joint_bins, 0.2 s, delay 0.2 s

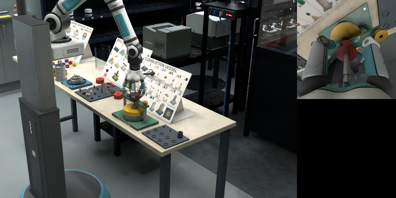R joints 60 41 114 0 25 113, 295 -402 1003, -1 0 -100, -99 -13 1, 50, tips 0 -32 145, 30 -10 145, 19 27 145, -20 27 145, -32 -9 145. Torso joints 902. Base. Camera -922 -2042 1855, 57 72 -40, 78 -62 1

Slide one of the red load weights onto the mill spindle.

128 128 128 128 128 128 57 128 128 128 128 128 128 128 128 128 128 128 128 128 128 128 128 128 128 128
